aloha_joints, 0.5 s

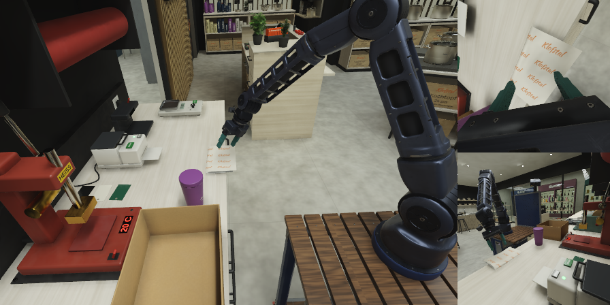R joints -34 28 13 109 29 27 -18, 614 494 978, 0 46 -89, 62 -70 -36, 80. Camera -317 486 1586, 82 0 -57, -2 -100 -3
[-0.602, 0.496, 0.230, 1.896, 0.509, 0.467, -0.306, 0.73]

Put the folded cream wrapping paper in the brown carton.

[-0.269, 0.510, 0.465, 2.114, 1.460, 0.397, -0.783, 0.68]
